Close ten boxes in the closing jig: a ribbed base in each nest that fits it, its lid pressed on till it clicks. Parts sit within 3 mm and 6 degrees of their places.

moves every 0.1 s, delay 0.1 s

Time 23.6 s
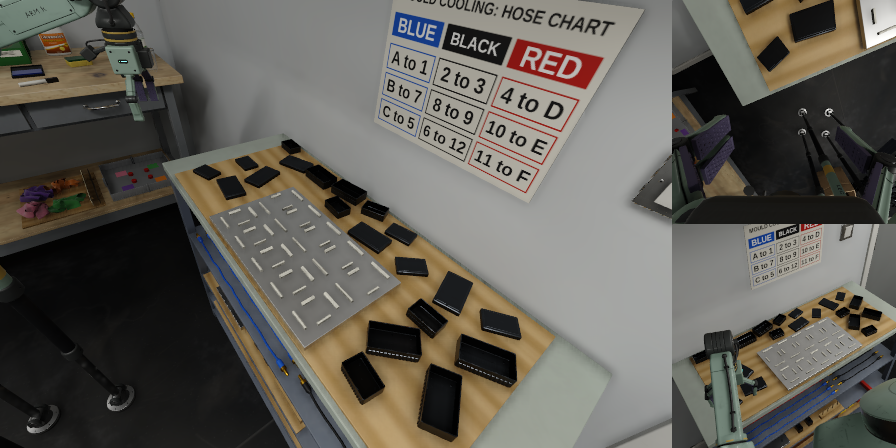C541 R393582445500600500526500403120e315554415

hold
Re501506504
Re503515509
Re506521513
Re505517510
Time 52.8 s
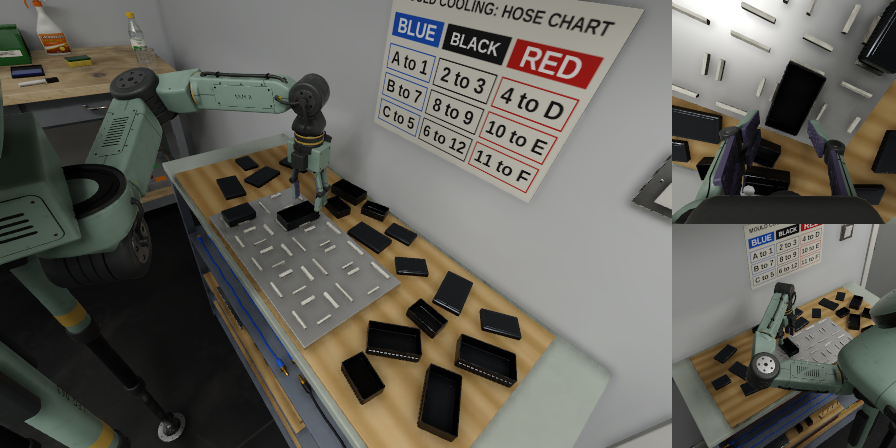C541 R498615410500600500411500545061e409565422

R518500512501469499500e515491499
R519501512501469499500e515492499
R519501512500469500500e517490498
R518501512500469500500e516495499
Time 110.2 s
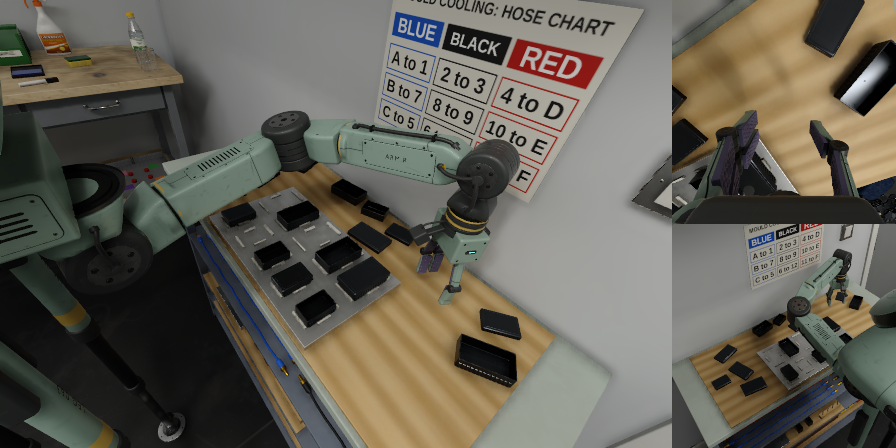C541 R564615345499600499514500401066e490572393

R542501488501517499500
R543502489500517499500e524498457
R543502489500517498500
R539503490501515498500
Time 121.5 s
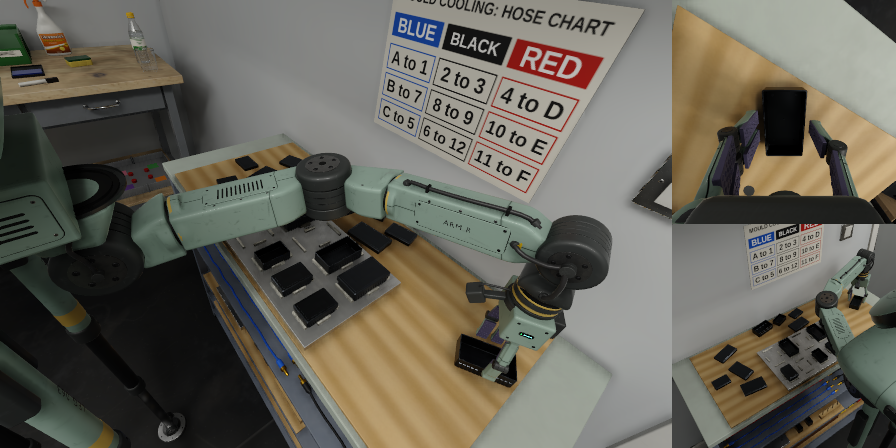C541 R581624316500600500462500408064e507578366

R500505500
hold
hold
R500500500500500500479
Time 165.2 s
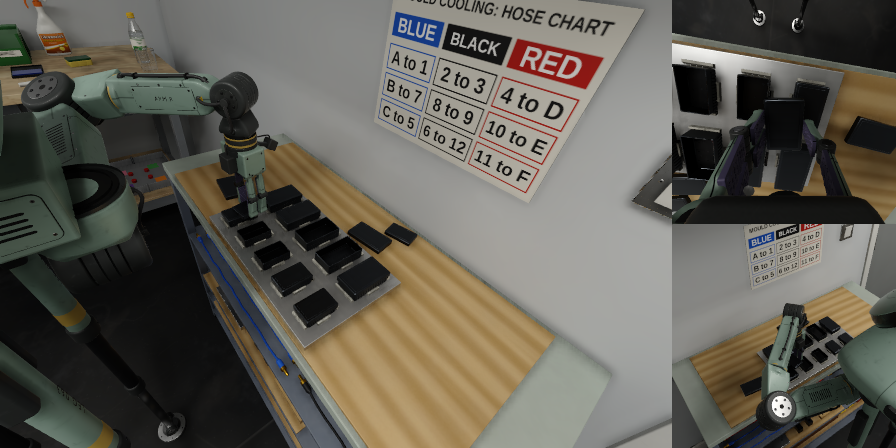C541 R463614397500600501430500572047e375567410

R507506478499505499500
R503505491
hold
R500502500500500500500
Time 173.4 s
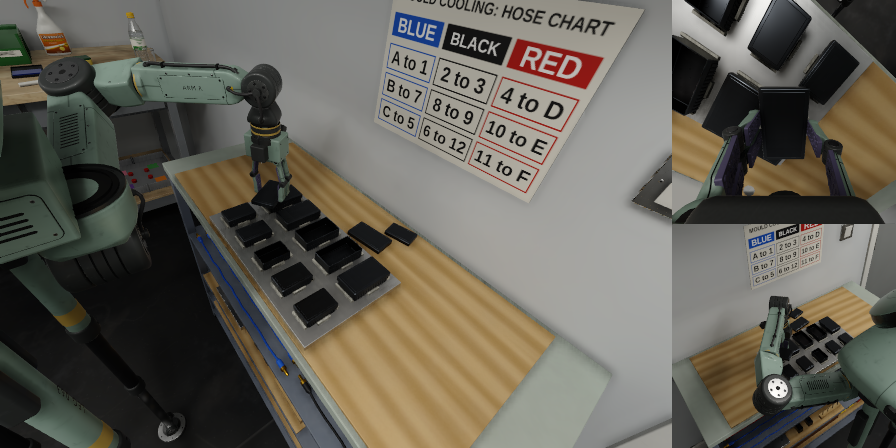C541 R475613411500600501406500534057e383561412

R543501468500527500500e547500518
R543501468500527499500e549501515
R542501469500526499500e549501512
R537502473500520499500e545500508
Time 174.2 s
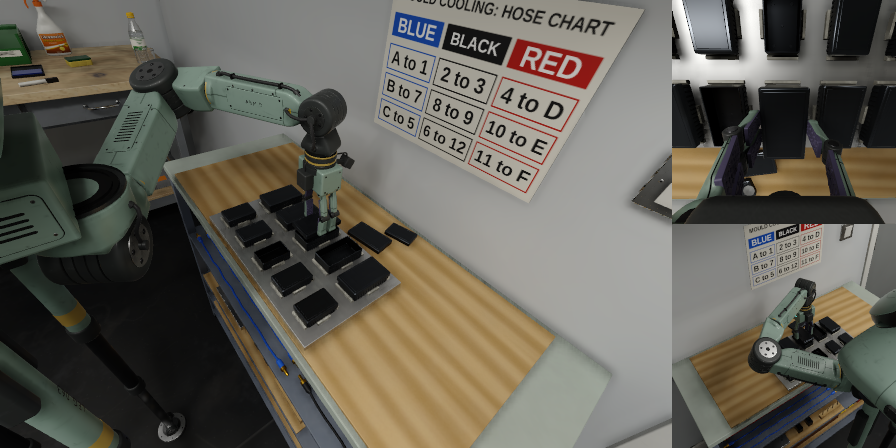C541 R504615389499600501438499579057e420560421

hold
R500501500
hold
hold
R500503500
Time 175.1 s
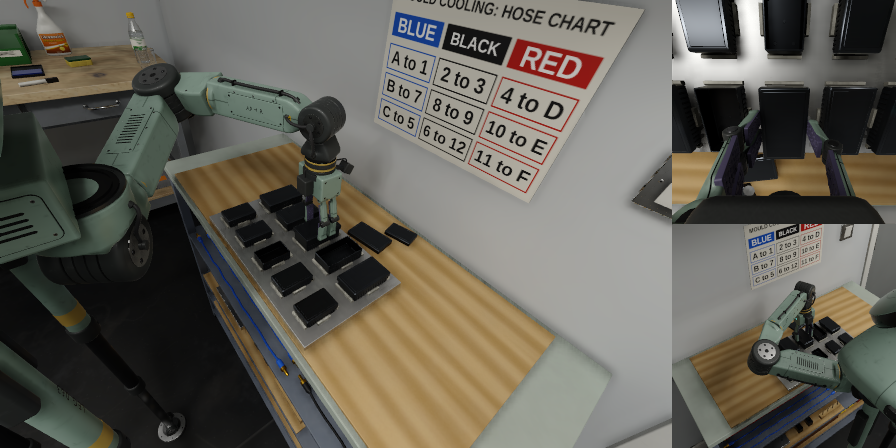C541 R503619389500600500438500579057e420563422

R500510500
R500509500
R500509500
R500506500
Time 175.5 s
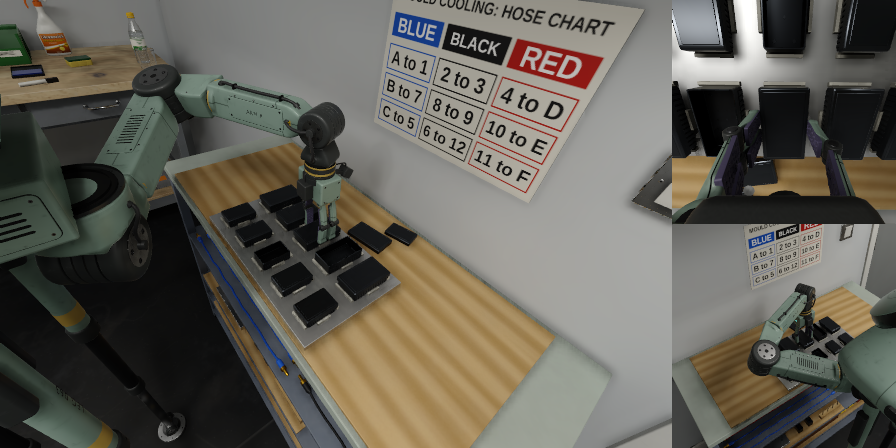C541 R503621389500600500438500579057e420563422

R500503500
R500502500
hold
hold
R500502500500500500514
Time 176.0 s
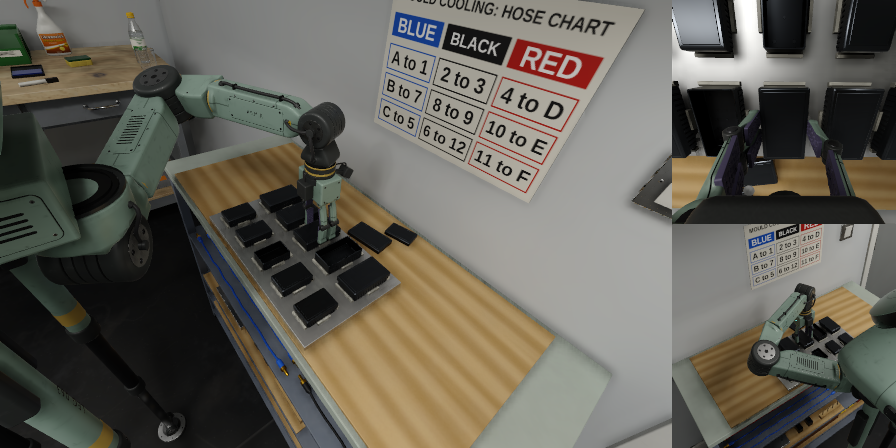C541 R503621389500600500438500579057e420564423

R500502500500500500513
hold
hold
hold
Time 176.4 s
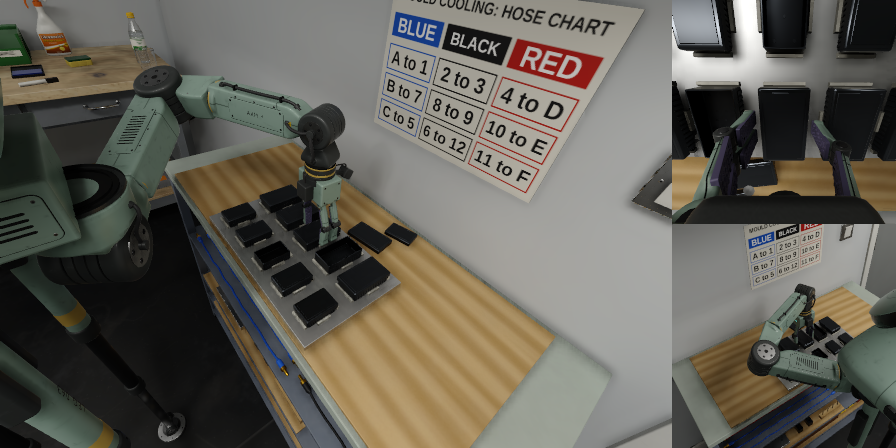C541 R503622389500600500438500579070e420564423

hold
R502495500
R505485501
R517482503500497500500e515487496
R535486507500494500500e532488496
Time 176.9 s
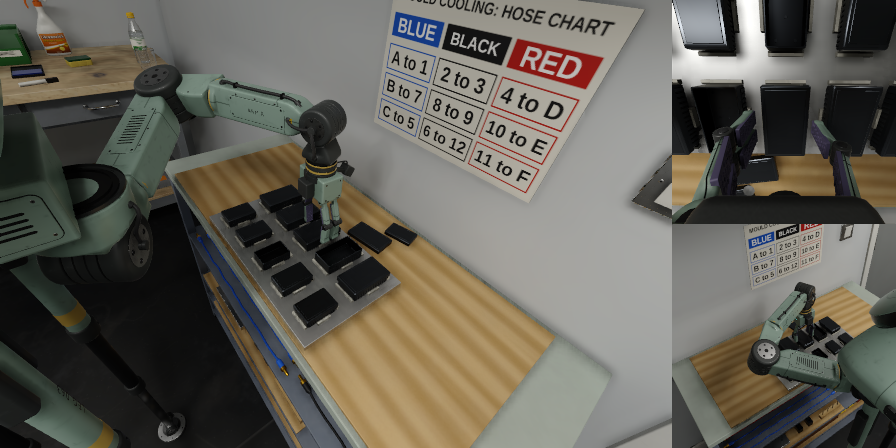C541 R505619389500600500438500579070e421563422

R550493509500493500500e545494496
R555498510500493500500e550498494
R551503509501493500500e546502493
R544508508501494499500e539506494
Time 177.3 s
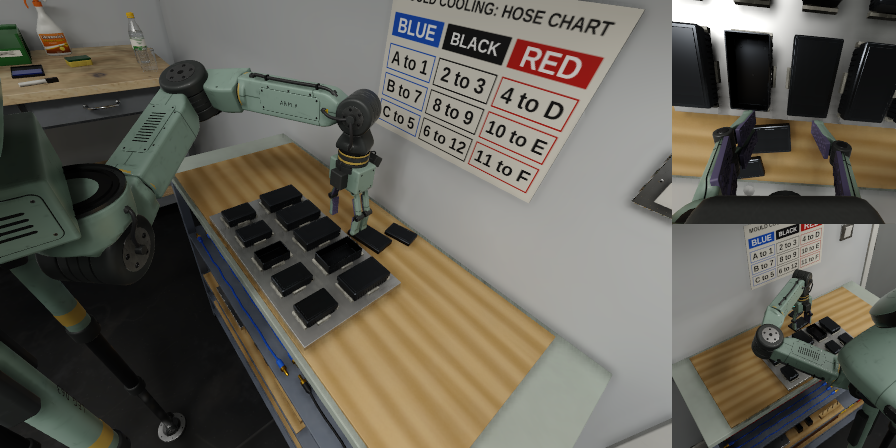C541 R523615392499600499431500573070e437560420

R532511506501496499500e526507496
R516508504e512504498
R504505501
R500503500500500499500
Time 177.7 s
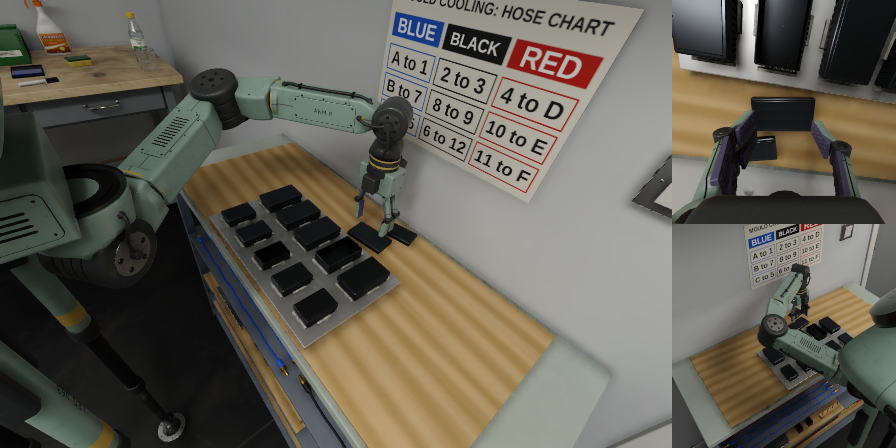C541 R536618394499600500427499568070e450562417

hold
hold
hold
R500500500500500500540
R500500500500500500540
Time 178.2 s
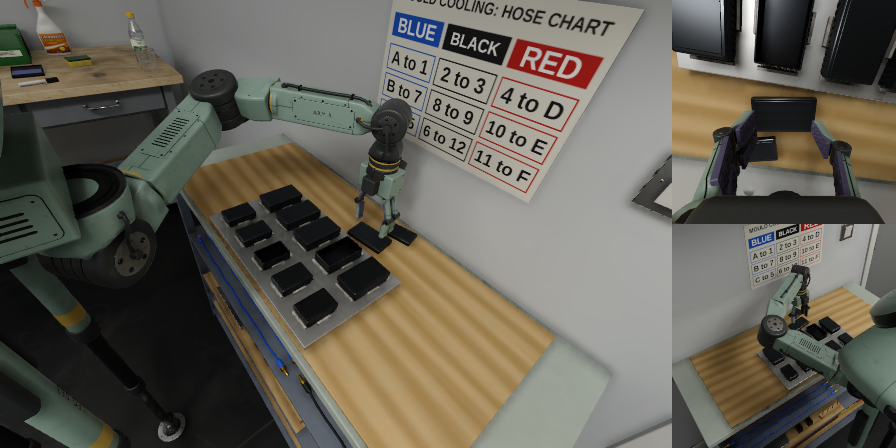C541 R536619394500600500427500568070e449562418

R500500500500500500540
hold
hold
hold
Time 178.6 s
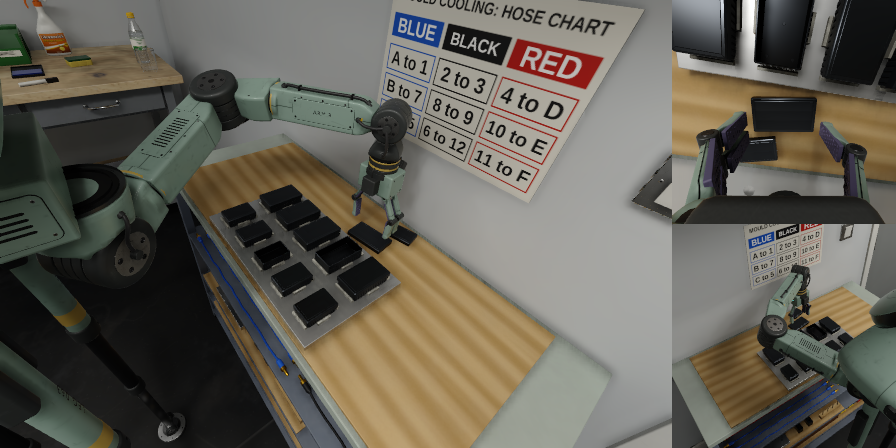C541 R536619394500600500427500568094e449562418

hold
hold
R500503500
R501509500
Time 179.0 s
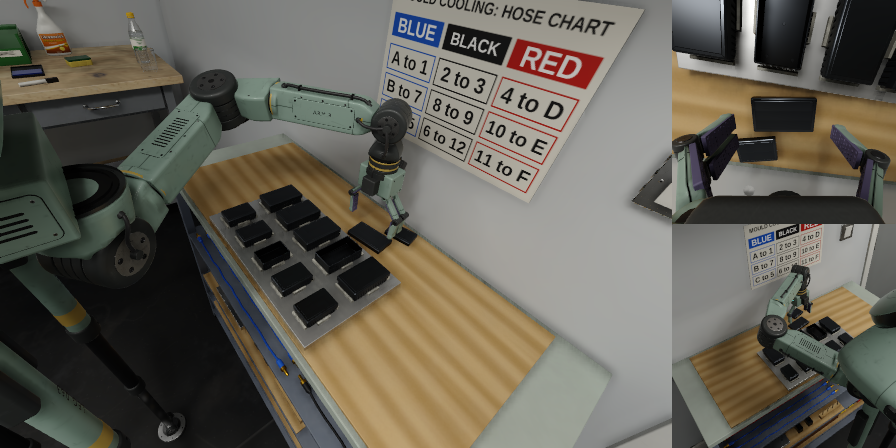C541 R536619394500600500427500568111e449562418

R501517500
R501523500e500509503
R500524500e500509503
R500518500e500508502
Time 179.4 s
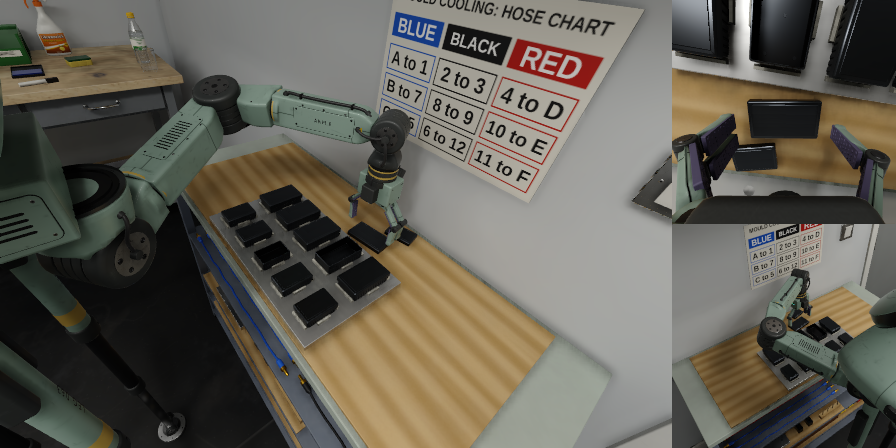C541 R537625394500600500427500568111e450565419

R500511500e500504501
Re499502501
hold
R500500500
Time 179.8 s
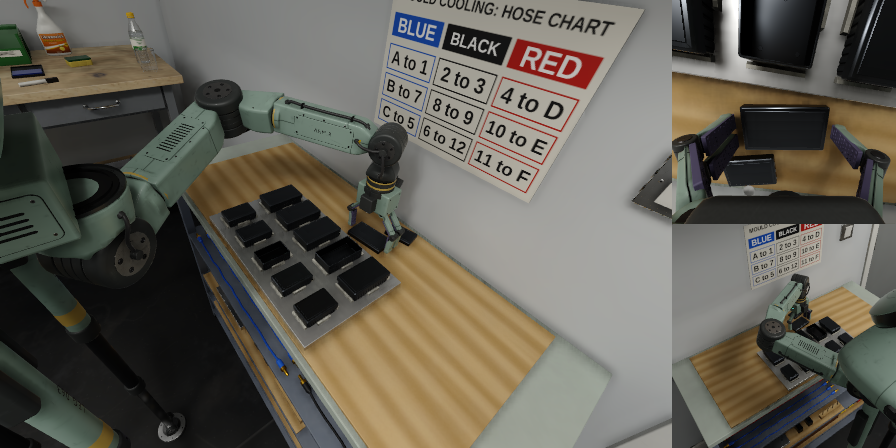C541 R537631394500600500427500568111e450568419

hold
R500500500500500500479
hold
hold
hold
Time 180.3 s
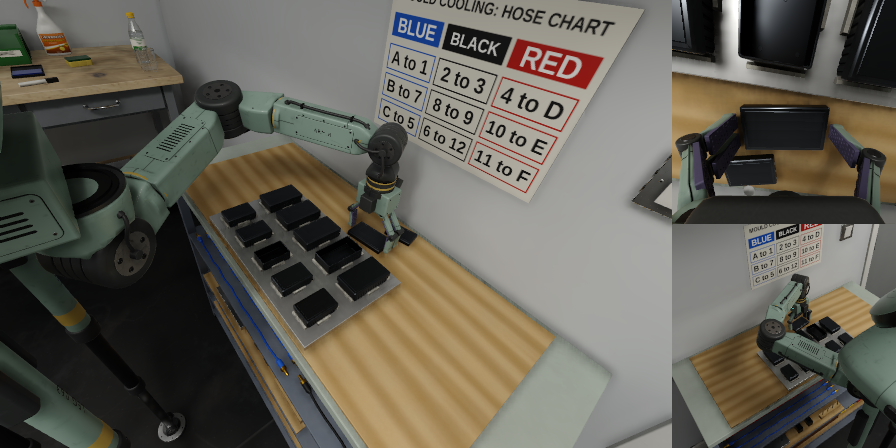C541 R537631394500600500427500568105e450568419

hold
hold
hold
hold
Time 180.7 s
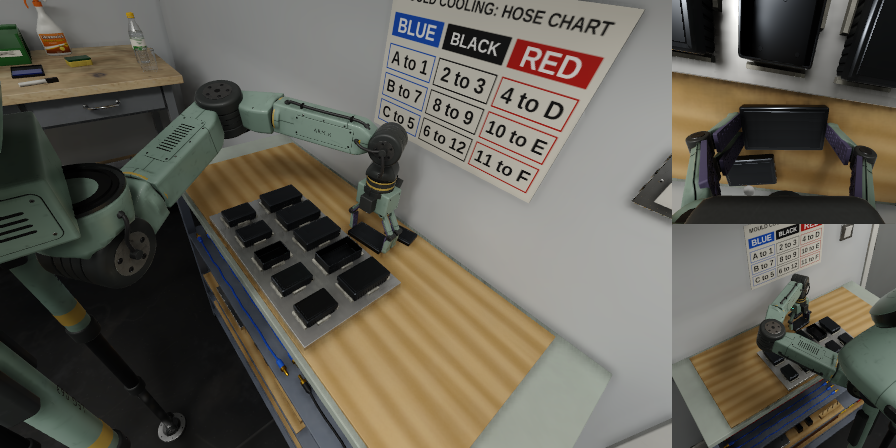C541 R537631394500600500427500568099e450568419

hold
hold
R500489500
R500477500500497500500
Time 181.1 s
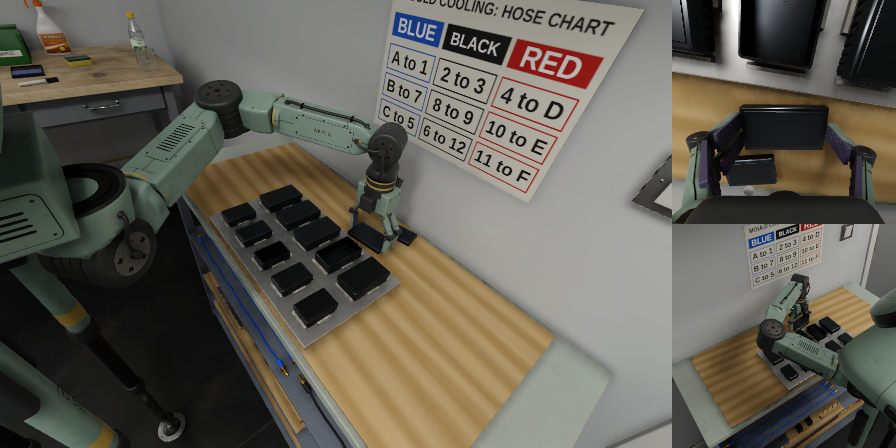C541 R537631394500600500427500568099e450568419

R497472497500486500500e495483496
R494475494499474500500e494480495
R490479489499467500500e492487498
R486485484499466500500e492496501
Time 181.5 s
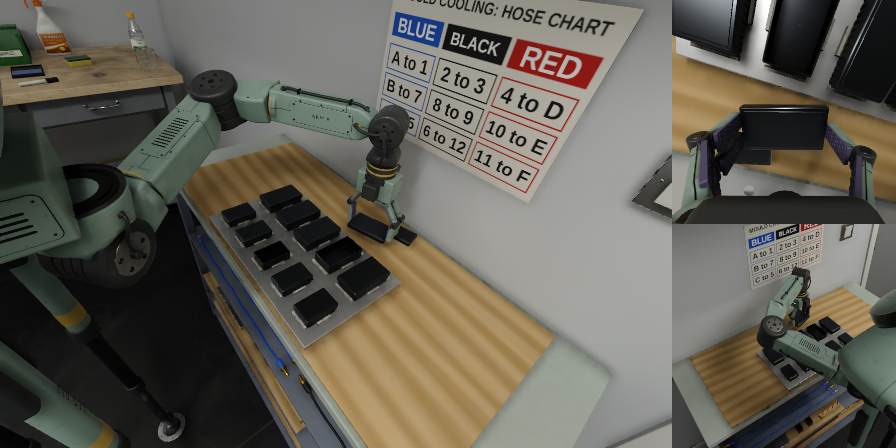C541 R535620393501600500415501552099e448562418

R483490481500466500500e491497501
R482494480500466501500e492503503
R482497480499467501500
R482500480499467501500
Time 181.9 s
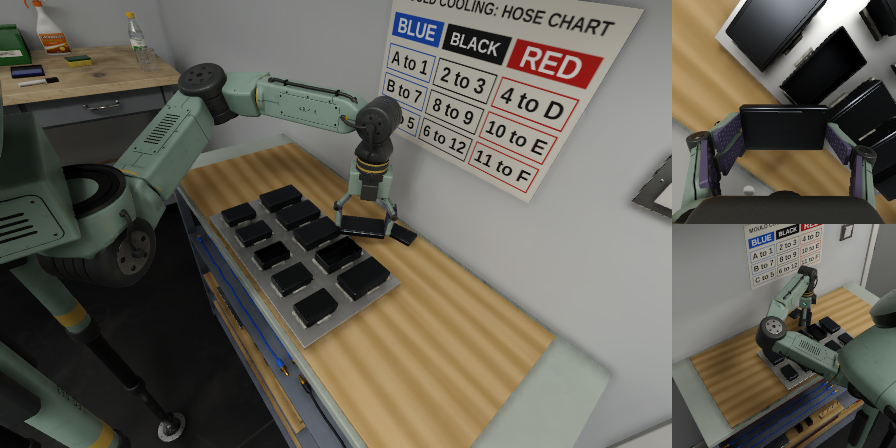C541 R528615385501600500400501505099e444560419

R482501480499466500500e493502502
R482502480499467500500e493505503
R483504482499472501500e493499501
R486504484499477501500e496500501
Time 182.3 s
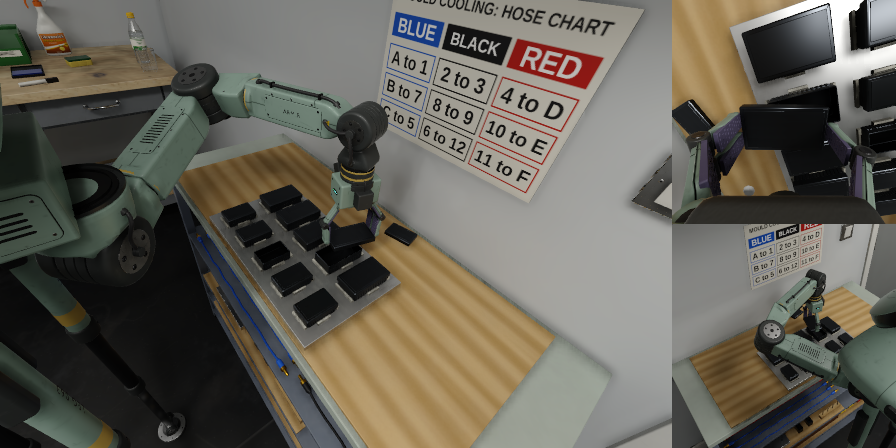C541 R521616377501600500410501457099e440561420

R491504489500486500500e499508503
R496504496e501513504
R499504499
hold
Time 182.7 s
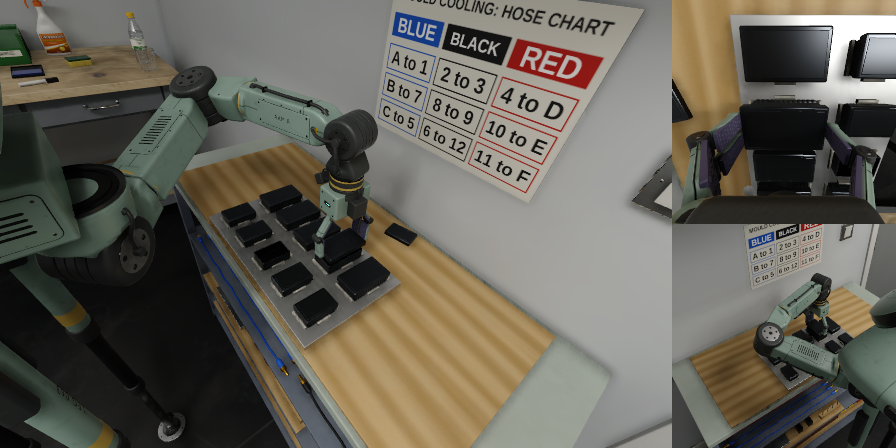C541 R516618373501600500421501438099e439563421

hold
hold
R500504501
R499507501
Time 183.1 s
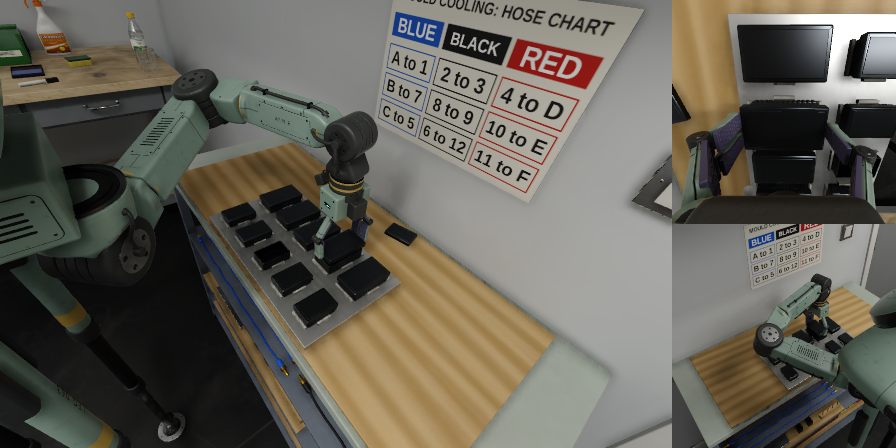C541 R516618373501600500421501439099e440563421

R499510500
R500511500
R500511500
R500510500
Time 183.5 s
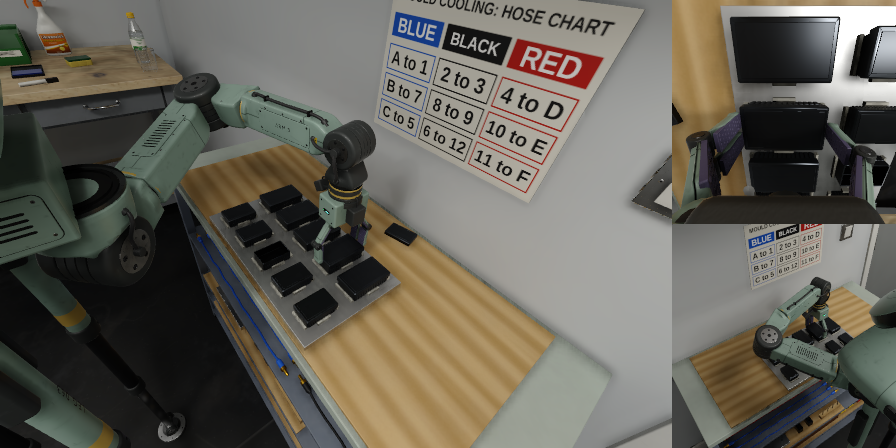C541 R516622373501600500421500439099e440566421

R500509500
R500510500
R500507500
R500503500
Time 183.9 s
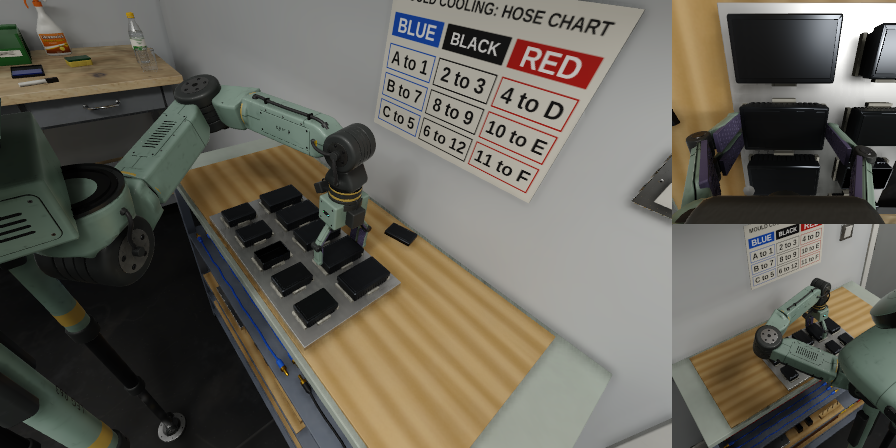C541 R516623373500600500421500439099e440566422

hold
R500502500
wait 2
R500503500500500500514
R500503500500500500509
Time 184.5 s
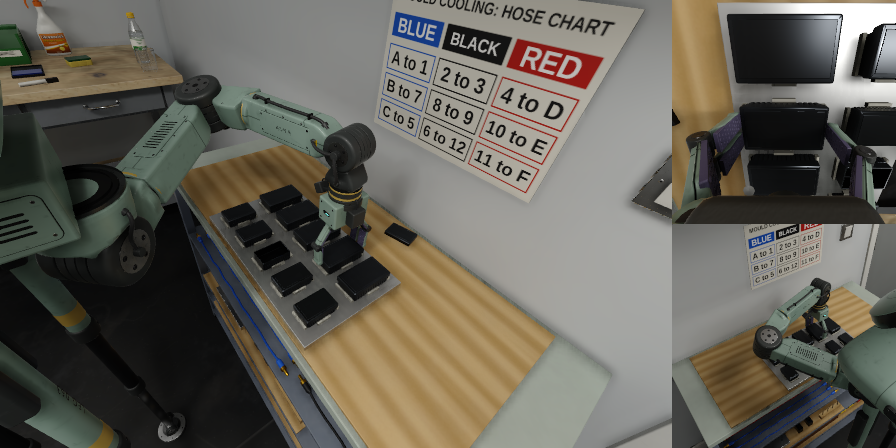C541 R516623373500600500421500439099e440567422

hold
R500500500
hold
hold
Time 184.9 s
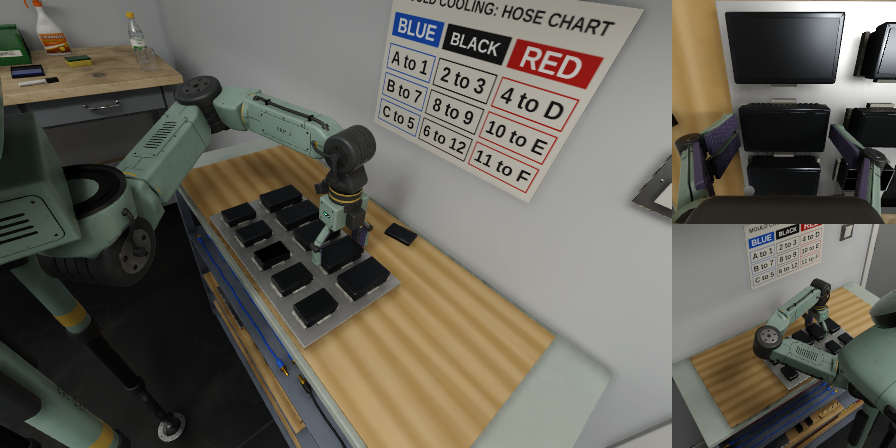C541 R516624373500600500421500439108e440567422

R501495501
R502487501500499500500e499491498
R510482506500498500500e504489496
R523482515500496500500e512492495
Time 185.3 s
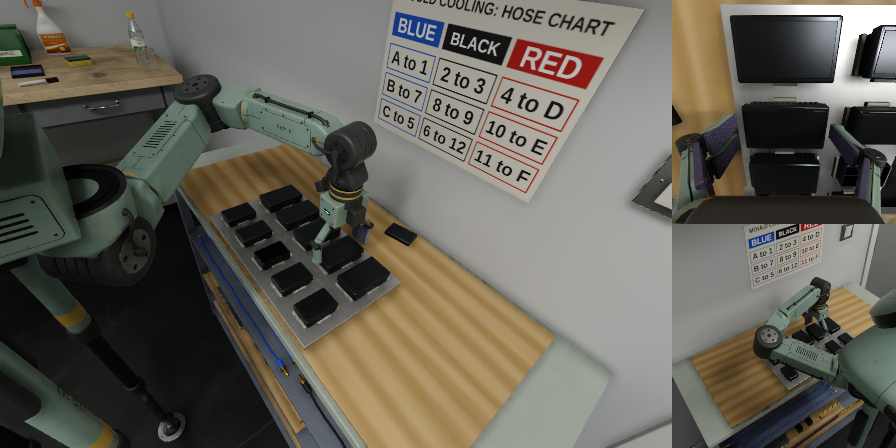C541 R516621373500600500421500438108e440565421

R534488522500494500500e520498495
R539495526500493500500e524500494
R540499527500493500500e526501493
R540500527500493500500e527502492
